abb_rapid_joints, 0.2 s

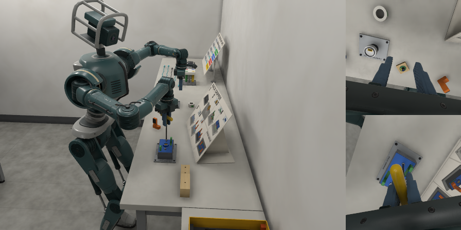R joints 84 27 -80 110 -93 99 114, 396 -64 156, 0 0 -100, 53 85 0, 13. L joints 114 86 -107 121 -85 95 50, 344 379 178, 0 0 -100, 25 -97 0, 42. Torso joints 421. Base. Camera 793 -1294 851, -25 86 -45, 96 29 2
T_ROB_R: MoveAbsJ [83.8,27.4,-79.8,109.9,-92.8,98.8,114.0], vmax, fine, tool0;
T_ROB_R: g_MoveTo 13.0;
T_ROB_L: MoveAbsJ [113.8,85.8,-106.7,121.4,-84.7,95.3,50.1], vmax, fine, tool0;
T_ROB_L: g_MoveTo 42.1;
Set_torso [421.2];
Set_base [0.0,0.0,0.0];

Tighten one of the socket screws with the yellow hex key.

T_ROB_R: MoveAbsJ [84.0,27.7,-80.1,110.0,-92.6,98.5,86.3], vmax, fine, tool0;
T_ROB_R: g_MoveTo 0.3;
Set_base [0.1,-0.1,0.0];
